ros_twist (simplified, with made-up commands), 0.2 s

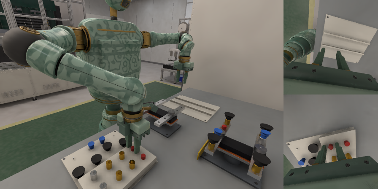R 479 -254 39, 0 0 -100, 100 -1 0, 29. L 367 271 150, 0 0 -100, 100 1 0, 37. Base. Camera 754 -508 393, -63 67 -38, 72 69 2

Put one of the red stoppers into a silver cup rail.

right_twist: {linear: {x: 0.002, y: -0.002, z: -0.007}, angular: {x: 0.00, y: 0.00, z: 0.00}}
right_gripper: {position: 0.029}
left_twist: {linear: {x: 0.000, y: 0.000, z: 0.000}, angular: {x: 0.00, y: 0.00, z: 0.00}}
left_gripper: {position: 0.037}
cmd_vel: {linear: {x: 0.000, y: 0.000}, angular: {z: 0.00}}
